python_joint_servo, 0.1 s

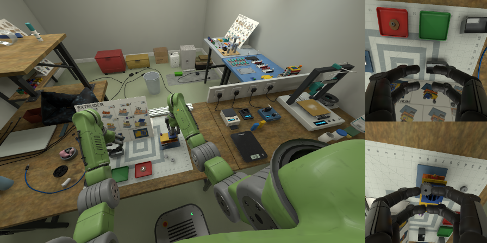R joints -7 13 44 49 140 134 -45, 577 -94 110, -1 15 -99, -100 -10 0, 17, tips 18 -17 130, 18 17 131, -18 7 127, -18 -8 127. L joints 8 3 55 56 121 149 21, 543 250 140, 0 -4 -100, 2 100 -4, 22, tips 18 19 131, 18 -19 131, -18 -19 131, -18 19 131. Torso joints 848. Base. Camera 107 -22 789, 60 -18 -78, -29 -96 0
right.servo_j([-0.130, 0.230, 0.770, 0.854, 2.440, 2.333, -0.787])
right.gripper.move(0.017)
right.move_thumb(0.018, -0.017, 0.130)
right.move_index(0.018, 0.017, 0.131)
right.move_middle(-0.018, 0.007, 0.127)
right.move_ring(-0.018, -0.008, 0.127)
left.servo_j([0.133, 0.046, 0.957, 0.970, 2.115, 2.602, 0.368])
left.gripper.move(0.022)
left.move_thumb(0.018, 0.019, 0.131)
left.move_index(0.018, -0.019, 0.131)
left.move_middle(-0.018, -0.019, 0.131)
left.move_ring(-0.018, 0.019, 0.131)
torso.move(0.848)
base.move(0.000, 0.000, 0.000)

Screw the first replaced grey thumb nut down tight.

right.servo_j([-0.134, 0.223, 0.680, 0.995, 2.461, 2.273, -0.212])
right.gripper.move(0.003)
right.move_thumb(0.018, -0.011, 0.128)
right.move_index(0.018, 0.007, 0.126)
right.move_middle(-0.018, 0.008, 0.128)
right.move_ring(-0.018, -0.008, 0.128)
left.servo_j([0.133, 0.050, 0.955, 0.968, 2.116, 2.600, 0.369])
